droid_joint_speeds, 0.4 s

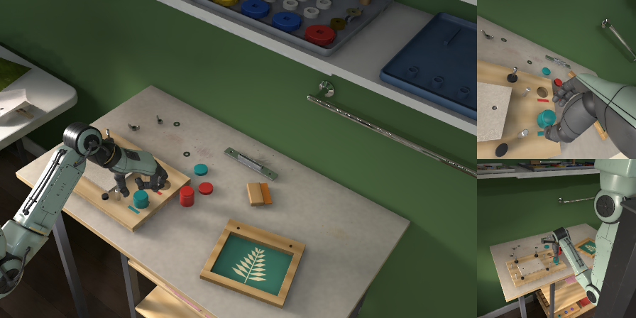R joints -20 -8 130 -21 -91 30, 478 85 85, 0 0 -100, 96 -28 0, 58, tips 19 17 149, 31 95 150, 8 95 150, -14 48 79. Torso joints 780. Base. Camera 19 -813 1148, 48 54 -69, 77 -63 5

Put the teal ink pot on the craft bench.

[0.00, -0.01, -0.04, 0.00, 0.05, 0.02, 0.51, 0.000, 0.005, 0.000, 0.000, -0.005, 0.000, 0.000, -0.005, 0.000, 0.000, 0.000, 0.000, 0.000, 0.000, 0.000, 0.000]
